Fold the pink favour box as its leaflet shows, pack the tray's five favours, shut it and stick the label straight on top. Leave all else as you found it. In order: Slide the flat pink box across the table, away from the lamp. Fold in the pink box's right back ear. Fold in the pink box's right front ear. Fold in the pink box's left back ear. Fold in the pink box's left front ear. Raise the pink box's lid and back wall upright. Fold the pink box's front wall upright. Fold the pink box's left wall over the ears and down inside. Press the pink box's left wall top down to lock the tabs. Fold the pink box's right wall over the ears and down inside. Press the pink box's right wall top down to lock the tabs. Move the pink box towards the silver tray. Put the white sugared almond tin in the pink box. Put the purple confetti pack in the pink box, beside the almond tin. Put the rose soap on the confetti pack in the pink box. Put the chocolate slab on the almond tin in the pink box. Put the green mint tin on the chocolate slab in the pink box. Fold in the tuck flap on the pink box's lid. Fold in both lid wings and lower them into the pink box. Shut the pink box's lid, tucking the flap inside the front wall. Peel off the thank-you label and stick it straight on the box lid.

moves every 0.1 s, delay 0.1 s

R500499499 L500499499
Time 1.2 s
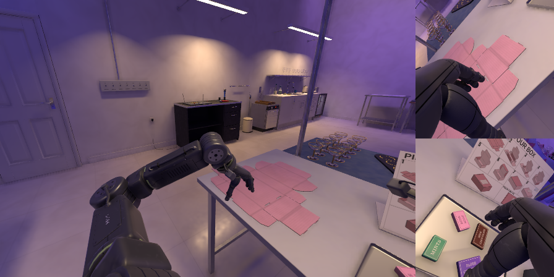C519 R600575298500600500588500547080t513490603i518589604m503589605r489590602l476588586e590533211 L525591361500600500412500453081t513510603i518411604m503410605r489410602l476412586e438578338 E562519

E491505
E469517
R499499498 E437534
L499499498 E405551
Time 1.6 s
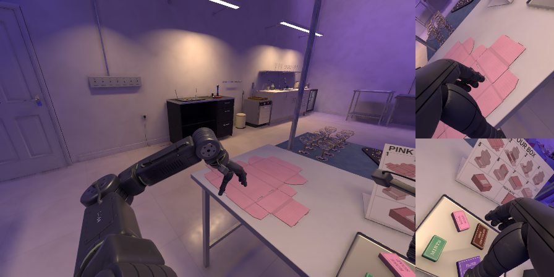C522 R595574305500600500585500553080t513490603i518589604m503589605r489590602l476588586e591532218 L516590362500600500415500447081t513510603i518411604m503410605r489410602l476412586e430577333 E558522

E378566
E362574
E359576
E369571
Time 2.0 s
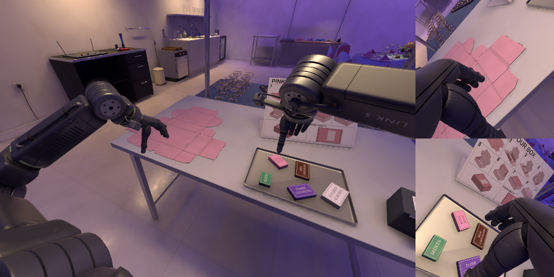C538 R542567343500600500547500588080t513490603i518589604m503589605r489590602l476588586e583526265 L446583353500600500453500412081t513510603i518411604m503410605r489410602l476412586e386571285 E528538

E391559
E422542
hold
R501500499
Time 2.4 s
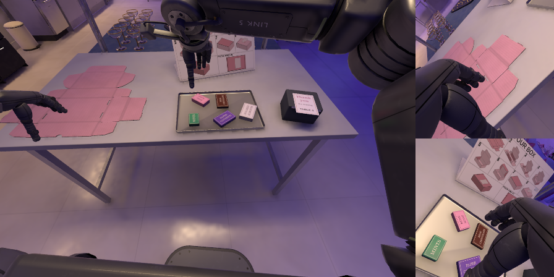C552 R485561352500600500502500600080t513490603i518589604m503589605r489590602l476588586e556520301 L394577316500600500498500400081t513510603i518411604m503410605r489410602l476412586e372565229 E501552

hold
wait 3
R501499499
R501498499 L501498499
R501494499e499496500 L501494499e500495501
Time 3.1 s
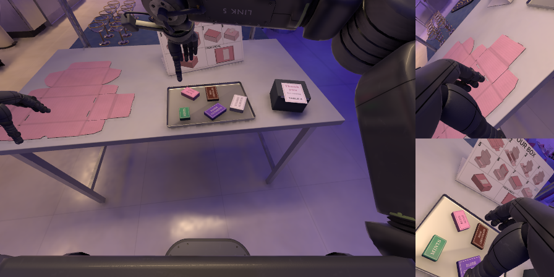C553 R482561351500600500500500600080t513490603i518589604m503589605r489590602l476588586e554520302 L392577314500600500500500400081t513510603i518411604m503410605r489410602l476412586e372565226 E500553

R501488499e499490500 L501488499e500489500
R501481499e499482500 L501481499e500481500
R501474499e499477500 L501474499e500475501
R501468498e498473500 L501468499e499471502
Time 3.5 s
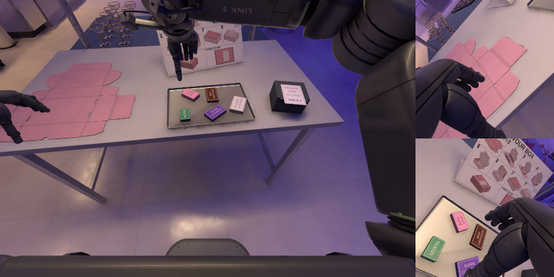C553 R482561351500600500500500600080t513490603i518589604m503589605r489590602l476588586e554519302 L392577314500600500500500400081t513510603i518411604m503410605r489410602l476412586e372565226 E500553

R501467498e498472499 L501467499e499471503
R501471499e499474500 L501470499e500473502
R501473499e499474500 L501472499e500473501
R501473499e499474501 L501473499e500473500
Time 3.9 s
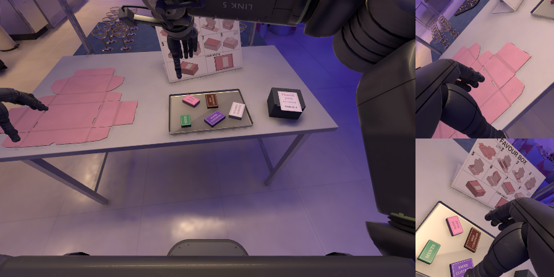C553 R482559351500600500500500600080t513490603i518589604m503589605r489590602l476588586e554518302 L392575314500600500500500400081t513510603i518411604m503410605r489410602l476412586e371563227 E500553

R501472499e499473500 L501472499e500472500
R501473499e499474500 L501473499e500473500
R501473499e499474500 L501473499e500473500
R501473499e499474500 L501472499e500473500
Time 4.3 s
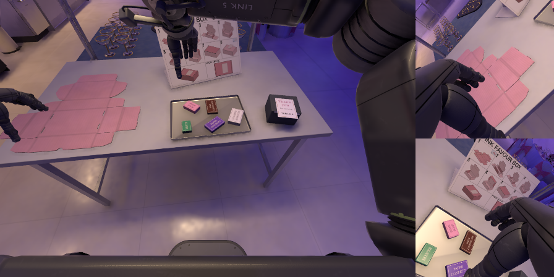C553 R482559352500600500500500600080t513490603i518589604m503589605r489590602l476588586e554518302 L392575314500600500500500400081t513510603i518411604m503410605r489410602l476412586e371563227 E500553

R501473499e499474500 L501472499e500473500
R501474498e499474501 L501473499e500473500
R501472498e499473501 L501472499e500472500
R502471498e499472501 L501471499e500471500
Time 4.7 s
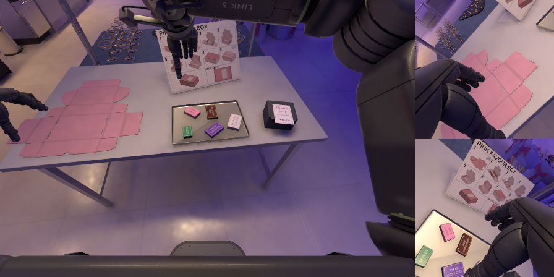C553 R482560351500600500500500600080t513490603i518589604m503589605r489590602l476588586e554519302 L392575314500600500500500400081t513510603i518411604m503410605r489410602l476412586e371564227 E500553

R502470499e499472500 L502470498e500471500
R502474499e499474501 L502473498e500473499
R501479499e499477501 L501479499e500475498
R501487499e499484502 L501487499e499483498
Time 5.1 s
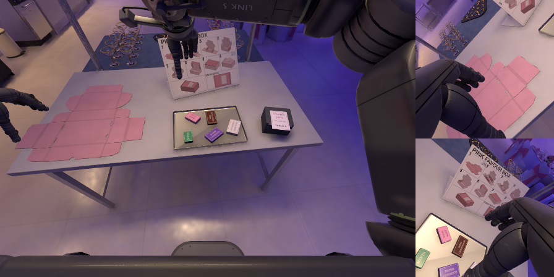C553 R482560351500600500500500600080t513490603i518589604m503589605r489590602l476588586e554518302 L392576314500600500500500400081t513510603i518411604m503410605r489410602l476412586e372563227 E500553

hold
hold
hold
L501498499
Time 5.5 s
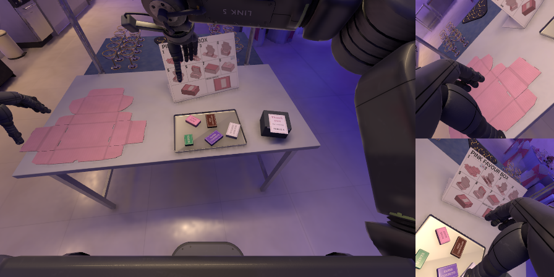C553 R482562351500600500500500600080t513490603i518589604m503589605r489590602l476588586e554520302 L392578314500600500500500400081t513510603i518411604m503410605r489410602l476412586e372565226 E500553

B500502500
B501506501
B503512502
B504519503
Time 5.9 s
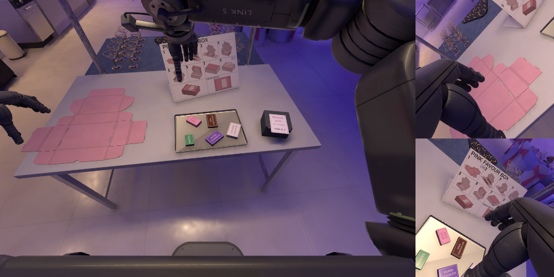C553 R482561352500600500500500600080t513490603i518589604m503589605r489590602l476588586e554520302 L392577314500600500500500400081t513510603i518411604m503410605r489410602l476412586e371565226 E500553

B504525503
B505531504
B507537505
B508541506
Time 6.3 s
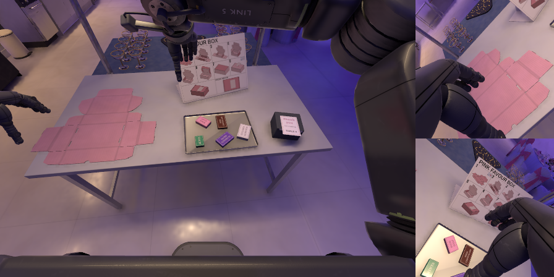C553 R482561351500600500500500600080t513490603i518589604m503589605r489590602l476588586e556520302 L392577314500600500500500400081t513510603i518411604m503410605r489410602l476412586e373565226 E500553

B508545506
B509550507
B510554507
B510556508
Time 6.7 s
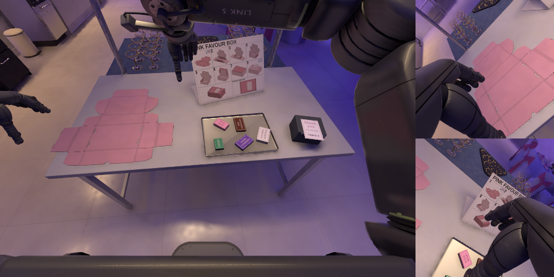C553 R482561351500600500500500600080t513490603i518589604m503589605r489590602l476588586e554520302 L392577314500600500500500400081t513510603i518411604m503410605r489410602l476412586e371565226 E500553

B510558508
B511560508
B511561508
B511562508
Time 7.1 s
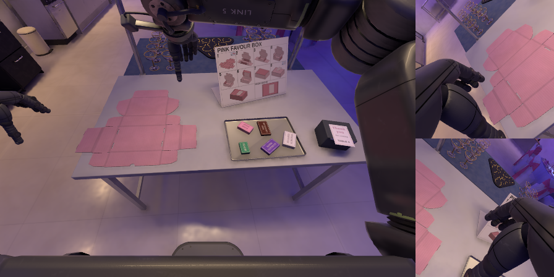C553 R482561351500600500500500600080t513490603i518589604m503589605r489590602l476588586e554520302 L392577314500600500500500400081t513510603i518411604m503410605r489410602l476412586e372565226 E500553

B511561508
B511560508
B510559508
B510556508
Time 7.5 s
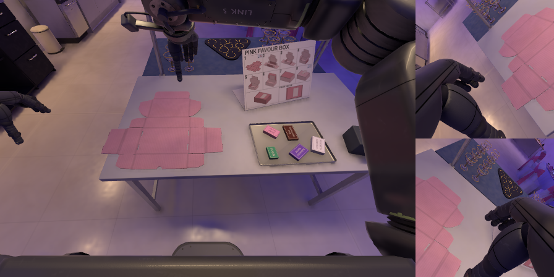C553 R482561351500600500500500600080t513490603i518589604m503589605r489590602l476588586e558520301 L392577314500600500500500400081t513510603i518411604m503410605r489410602l476412586e375565226 E500553

B510553508
B509550507
B508546506
B508541506
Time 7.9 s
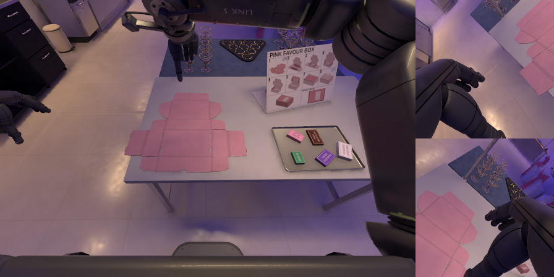C553 R482561351500600500500500600080t513490603i518589604m503589605r489590602l476588586e555520302 L392577314500600500500500400081t513510603i518411604m503410605r489410602l476412586e372565226 E500553

B507536505
B505531504
B504525503
B504519503
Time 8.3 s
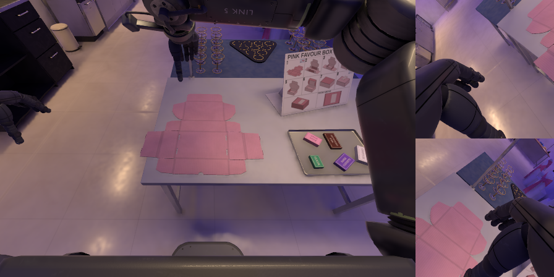C553 R482561351500600500500500600080t513490603i518589604m503589605r489590602l476588586e557520302 L392577314500600500500500400081t513510603i518411604m503410605r489410602l476412586e374565226 E500553

B503512502
B501506501
hold
hold
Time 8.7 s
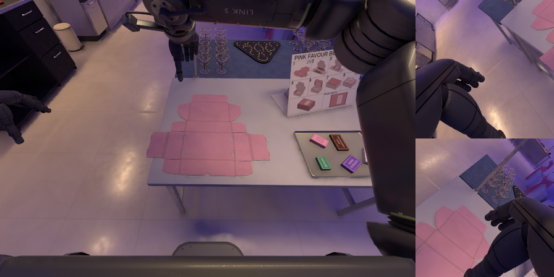C553 R482561351500600500500500600080t513490603i518589604m503589605r489590602l476588586e555520302 L392577314500600500500500400081t513510603i518411604m503410605r489410602l476412586e372565226 E500553

hold
hold
hold
hold
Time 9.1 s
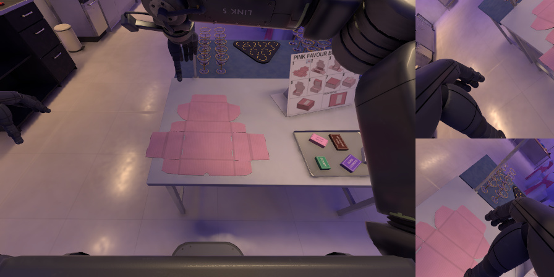C553 R482561351500600500500500600080t513490603i518589604m503589605r489590602l476588586e554520302 L392577314500600500500500400081t513510603i518411604m503410605r489410602l476412586e372565226 E500553

hold
hold
Lm500501500
Li498500500m500516499r500509501l500502501
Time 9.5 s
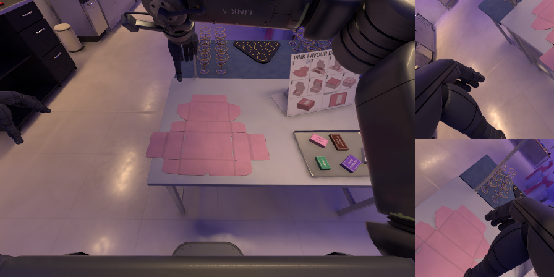C553 R482561351500600500500500600080t513490603i518589604m503589605r489590602l476588586e554520302 L392577314500600500500500400081t513510603i518411604m503410605r489410602l476412586e372565226 E500553

Li497500500m500537488r500536496l502520506
Li496500500m501547468r502554473l505545497
Li497500500m502535463r502544457l506551473
Lr502520462l504533460
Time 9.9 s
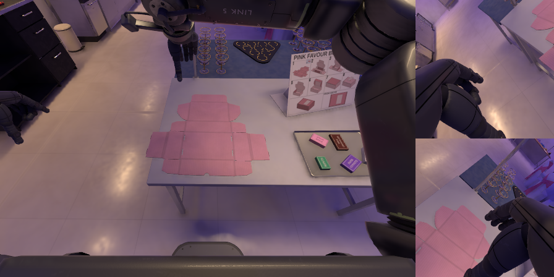C553 R482561351500600500500500600080t513490603i518589604m503589605r489590602l476588586e554520302 L392577314500600500500500400063t513510603i514411604m504460577r491464578l481457583e372565226 E500553

hold
Lm500501494l500500488
Lr500500498l500499497
Rm500499500 Lm500500497r500500498l500499498
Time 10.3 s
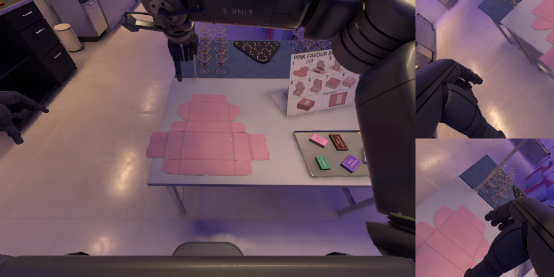C553 R482561351500600500500500600080t513490603i518589604m503589605r489590602l476588586e554520302 L392577314500600500500500400061t513511603i513412604m505464564r491467558l482468552e372565226 E500553

Ri498500500m500484499r500491501l500498501 Ll500500498
Ri496500500m500463488r500464495l502480506 Lr500500498
Ri496500500m501453468r502446473l505455497
Ri497500500m502465463r502457456l506449473
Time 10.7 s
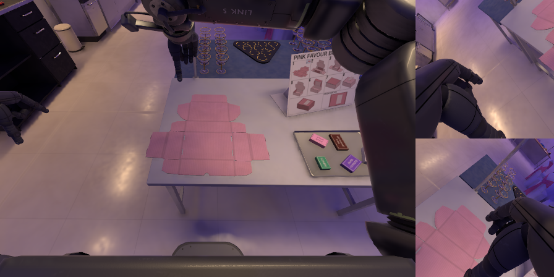C553 R482561351500600500500500600068t513490603i514589604m504552592r489553596l478565591e554520302 L392577314500600500500500400061t513511603i513412604m505464563r491467556l482468550e372565226 E500553

Rl503468461 Lr500499499
Rm501496489l502490471
Rm500499494l500500486
Rr500500496
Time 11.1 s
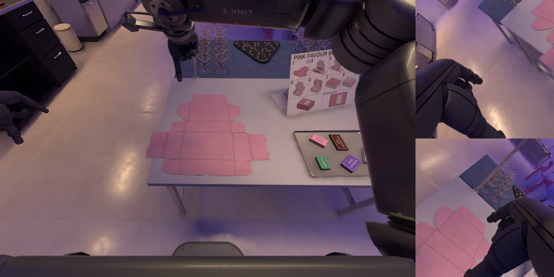C553 R482561351500600500500500600060t513489603i513589604m505536565r491533559l482533553e554520302 L392577314500600500500500400061t513511603i513412604m505464563r492466555l482468550e372565226 E500553

Rm500500497r500500498l500500498 L501500499
Rr500500498l500500499 L499502500500499499500
Rr500500499 L496506501500498498500
L493511503500497496500e501508499
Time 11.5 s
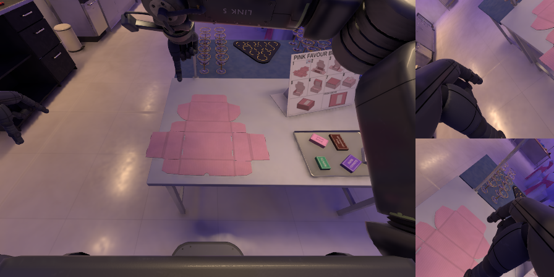C553 R482561351500600500500500600060t513489603i513589604m505536563r491533557l482533551e554520302 L391578314501600500501500400061t513511603i513412604m505464563r492466555l482468550e372565226 E500553

L491518506500496494500e503516502
L489525508500495492500e504520503
Rr500501499 L489532511499494490500e505523504
L491540514499494489500e506526506
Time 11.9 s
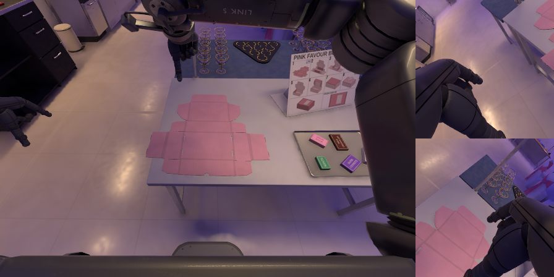C553 R482561351500600500500500600060t513489603i513589604m505536563r491533556l482533551e554520302 L388584317508600500505499400061t513511603i513412604m505464563r492466555l482468550e372569226 E500553

L495547518499494488500e508530510
L502554522498495488500e510534515
L511560526498497488500e513536521
L521565531497499488500e515537527
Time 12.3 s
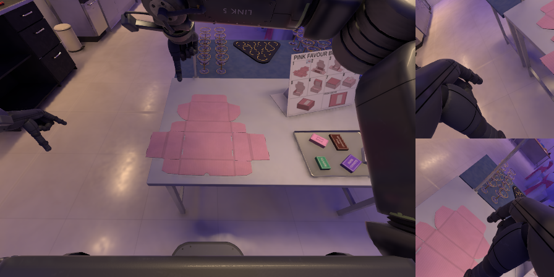C553 R482561351500600500500500600060t513489603i513589604m505536563r491534555l482533551e554520302 L388603324524597497512495401060t513511603i513412604m505464563r492466555l482468550e376581231 E500553

L532566535497501489500e518537533
L544565539497504491500e521535540
L555562541498507494500e523530545
L564557542498510497500e524524549
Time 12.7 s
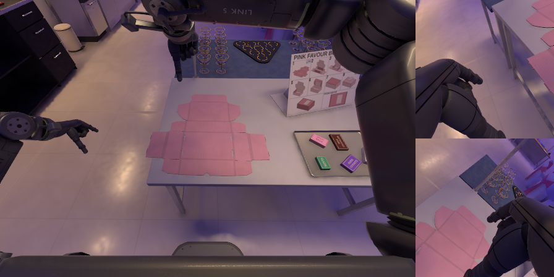C553 R482561351500600500500500600060t513489603i513589604m505536563r491534555l482533551e555520302 L398622334534594493508489401060t513511603i513412604m505464563r492466555l482468550e380590239 E500553

L569551542499512500500e525517552
L570543541500513503500e526510554
L568535538501514507500e526503554
L564528535502515510500e526497553
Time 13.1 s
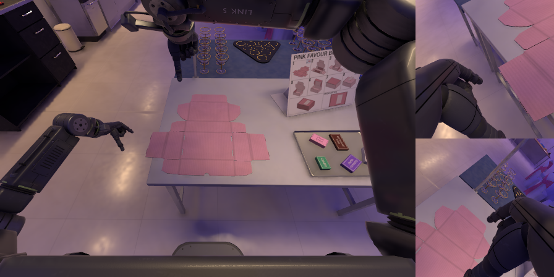C553 R482561351500600500500500600060t513489603i513589604m505536563r491534555l482533551e554520302 L419639348533593486495487401060t513511603i513412604m505464563r492466555l482468550e388596256 E500553

L556521532504515512500e525492550
L547515530505515513500e524488546
L538510527505514514500e522485542
L530505524505512514500e520483537
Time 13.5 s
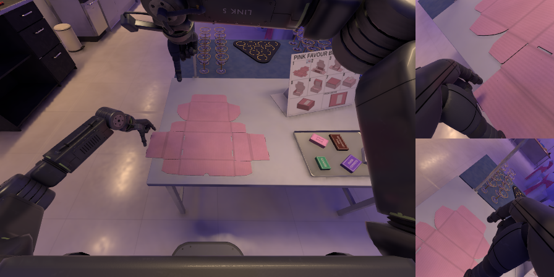C553 R482561351500600500500500600060t513489603i513589604m505536563r491534555l482533551e554520302 L438647360516597484478488403060t513511603i513412604m505464563r492466555l482468550e398593275 E500553

L522502521505511514500e518484531
L515499517505509512500e514485524
L510498513505507509500e511488518
L506498509504504507500e508492512
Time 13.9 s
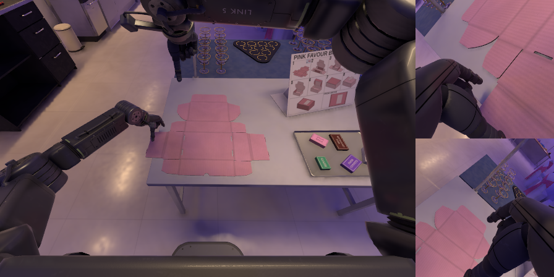C553 R482561351500600500500500600060t513489603i513589604m505536563r491534555l482533551e554519302 L443648367500599488469489406060t513511603i513412604m505464563r492466555l482468550e402588284 E500553

L503498504502502504500e505495508
L502499501
hold
hold
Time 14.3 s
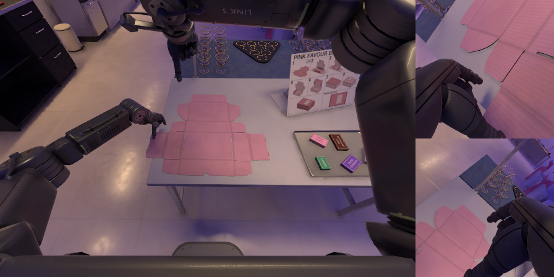C553 R482561351500600500500500600060t513489603i513589604m505536563r491534555l482533551e554519302 L444648368497599490467489406060t513511603i513412604m505464563r492466555l482468550e403587286 E500553

hold
hold
L501498499
L502498498
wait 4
R499502498498500503500
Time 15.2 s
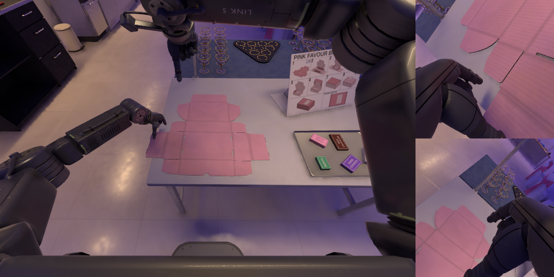C553 R482561351500600500500500600060t513489603i513589604m505536563r491534555l482533551e554519302 L444648368497599490467489406060t513511603i513412604m505464563r492466555l482468550e403587286 E500553

R495509495494502508500
R488517491487504517500e505513506
R481524487479507527500e508519508
R473528483470511537500e512526510
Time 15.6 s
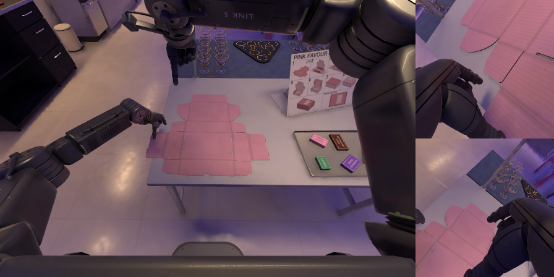C553 R477566349484598488503513599060t513489603i513589604m505536563r491534555l482533551e556523303 L444648368497599490468490406060t513511603i513412604m505464563r492466555l482468550e403587286 E500553

R467526481461518546500e517535511
R464518483452526554500e521542511 L501498499
R466507491443535560500e524549510
R474497508434545565500e527556508
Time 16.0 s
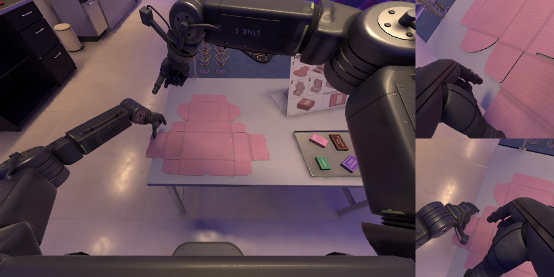C553 R464572342430559459505561579060t513489603i513589604m505536563r491534555l482533551e561535307 L444648368497599490468490406060t513511603i513412604m505464563r492466555l482468550e403587286 E500553

R489491532425554567500e529563504
R513496559417563567500e530567500
R543514584410570565500e531569494
R575545599404575563500e533571486
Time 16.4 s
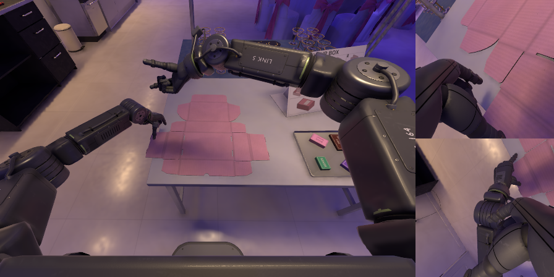C553 R462567359405470509470595507060t513489603i513589604m505536563r491534555l482533551e571554307 L444647368497599490468489406060t513511603i513412604m505464563r492466555l482468550e403587286 E500553

R606585598402579561500
R629626578402583557500
R643656544404585553500e531561470
R640648513411583551500e529549469
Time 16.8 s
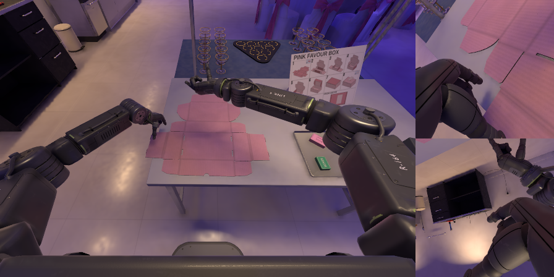C553 R501602391481497598409538484060t513489603i513589604m505536563r491534555l482533551e582575300 L444648368497599490468489406060t513511603i513412604m505464563r492466555l482468550e403587285 E500553

R625616489421578551500
R603581474432572550500
R581557465441566547500
R561542459448558542500
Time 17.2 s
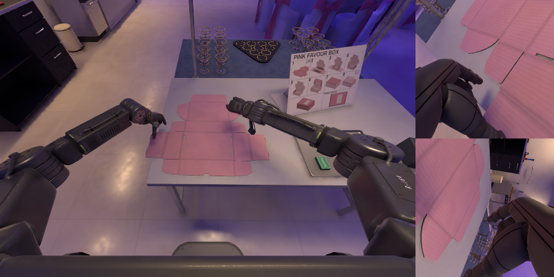C553 R540637385531576557414496552060t513489603i513589604m505536563r491534555l482533551e591585291 L444647368497599490468489406060t513511603i513412604m505464563r492466555l482468550e402587286 E500553

R544531458455550536500
R531522461462541530500
R520513467470532523500
R513508475478523516500
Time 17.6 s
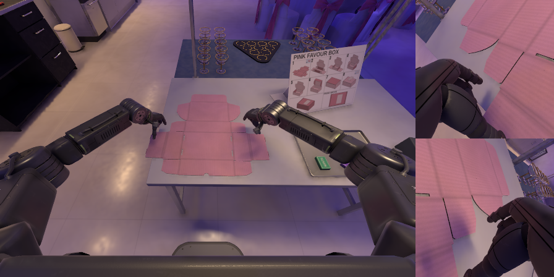C553 R552647371513599503451503587060t513489603i513589604m505536563r491534555l482533551e596586287 L444647368497599490468489406060t513511603i513412604m505464563r492466555l482468550e402587286 E500553

R507503484486514510500
R503501491
R501500496497503502500
hold
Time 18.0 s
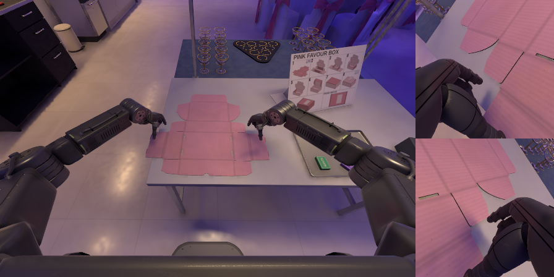C553 R553648367504599491462510592060t513489603i513589604m505536563r491534555l482533551e597586286 L444647368497599490468489406060t513511603i513412604m505464563r492466555l482468550e403587286 E500553

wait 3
R500499498
R500498498
hold
hold
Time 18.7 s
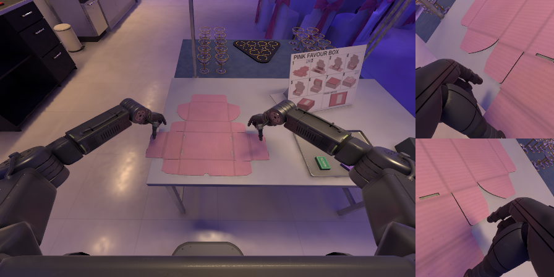C553 R553648366504599490462511592060t513489603i513589604m505536563r491534555l482533551e597586285 L444647368497599490468489406060t513511603i513412604m505464563r492466555l482468550e403587286 E500553

hold
R500510498 L502511499
R501521498 L503522499
R501526497 L503527499
R502523498 L502524499
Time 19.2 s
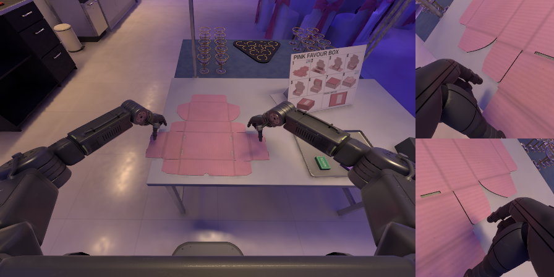C553 R554651366504599490462511592060t513489603i513589604m505536563r491534555l482533551e596588285 L444652368497599490467489406060t513511603i513412604m505464563r492466555l482468550e405589286 E500553

R501518497 L501518498
R500514497 L502513496
R497509494 L504508493
R494505490 L506504490
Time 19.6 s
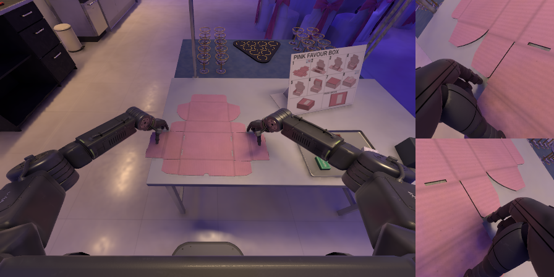C553 R554658366504599490462511592061t513489603i513589604m505536563r491534555l482533551e595591285 L445658368497599490468489406061t513511603i513411604m505464563r492466555l482468550e406591285 E500553

R495502485 L504502484
R496501480 L502501478500501500500
R498501475 L500501473
R499500471i503496502 L500501468499502500500i502503501
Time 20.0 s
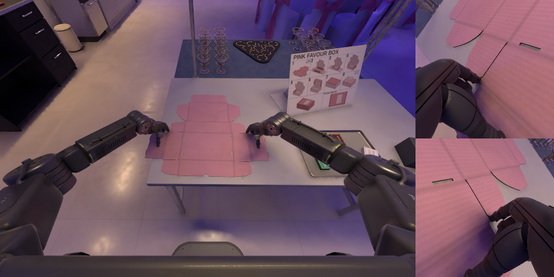C553 R552658361504600491463510592062t513489603i511592602m505536563r491534555l482533551e598591281 L446658363497600491467490406062t513511603i511409603m505464563r492466555l482468550e402592282 E500553

R500501465499500500500i503495502 L500500463499502500500
R500501460i504494503 L500500459499503500500i503504502
R500501457 L500501456
R500501456i503494503 L501502454498503500500e479495478
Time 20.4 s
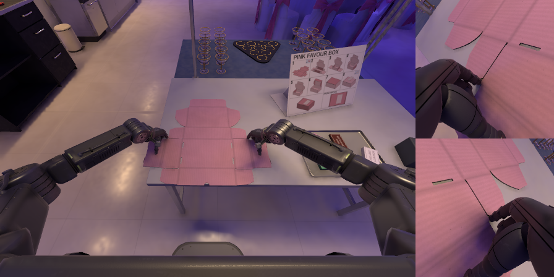C553 R553658351504600491463509592062t513489603i512592603m505536563r491534555l482533551e604591274 L446658352497600492466491407061t513511603i512412604m505464563r492466555l482468550e395592274 E500553

R501501455 L501502453i503501501
R501500456i503494502 L502502455498503500500
R501500467 L501501467
Li503504502
